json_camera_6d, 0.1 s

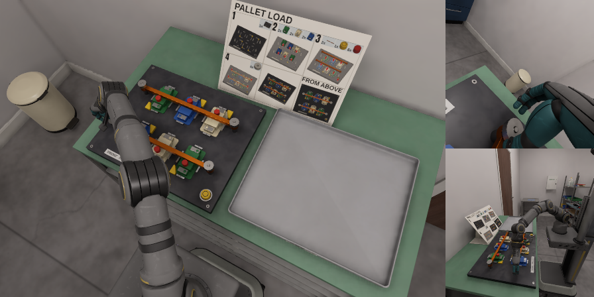R -373 -93 955, 7 44 90, -88 -40 26, 43, tips 5 7 104, 20 63 105, 6 63 105. Base. Camera 869, -7 -44 -90
{"arm": {"position": [-0.373, -0.093, 0.955], "rotation": [-0.471, 0.807, -0.356, -0.879, -0.399, 0.260], "gripper": 0.043, "thumb": [0.005, 0.007, 0.104], "index": [0.020, 0.063, 0.105], "middle": [0.006, 0.063, 0.105]}, "base": [0.000, 0.000, 0.000]}

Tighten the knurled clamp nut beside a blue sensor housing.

{"arm": {"position": [-0.355, -0.069, 0.942], "rotation": [-0.473, 0.805, -0.359, -0.879, -0.401, 0.259], "gripper": 0.035, "thumb": [0.015, 0.016, 0.104], "index": [0.020, 0.063, 0.105], "middle": [0.006, 0.064, 0.105]}, "base": [0.000, 0.000, 0.001]}
